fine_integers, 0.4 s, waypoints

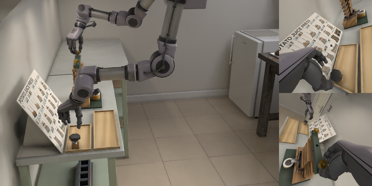R 550 -401 288, 1 0 -100, 50 87 0, 26, tips 16 24 125, 22 65 126, 5 65 125, -11 40 66, -27 37 59. L 483 212 127, 0 0 -100, -79 61 0, 54, tips 15 -12 124, 24 -81 125, 5 -81 125, -11 -40 66, -27 -38 59. Base. Camera 205 1438 757, -1 -93 -37, -100 2 -2
55005,-40129,28754,8111,30254,10,2577,1560,2450,12466,2207,6528,12603,500,6525,12546,-1128,3975,6560,-2703,3750,5922,48256,21152,12690,13890,-28165,30,5420,1484,-1209,12427,2362,-8130,12499,500,-8128,12504,-1133,-4029,6591,-2707,-3771,5943,0,0,0

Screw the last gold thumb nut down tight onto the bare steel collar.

55011,-40196,28787,17652,26020,-49,629,1828,5505,11339,2102,4964,11962,500,5247,11894,-1131,3979,6133,-2703,3750,5603,48243,21186,12657,13883,-28156,29,5413,1490,-1189,12426,2386,-8132,12497,500,-8050,12500,-1159,-4094,6512,-2724,-3767,5892,5,-3,2
